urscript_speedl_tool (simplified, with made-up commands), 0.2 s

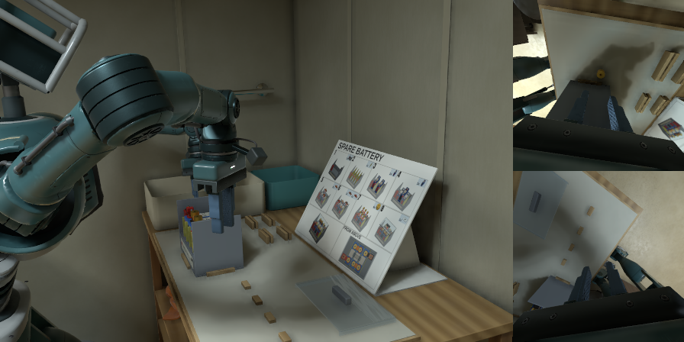R -74 289 813, -2 100 0, -43 -1 -90, 28. L -164 385 1281, 5 97 -22, 97 0 25, 36. Base. Camera 1289, -1 23 97, 100 5 0

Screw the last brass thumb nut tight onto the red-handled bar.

right: speedl(in_tool([0.000, 0.000, 0.000, 0.00, 0.00, 0.00]), a=5)
right: rq_move(190)
left: speedl(in_tool([0.050, 0.001, 0.211, -0.01, -0.01, -0.09]), a=5)
left: rq_move(172)
set_base([0.000, 0.000, 0.00])
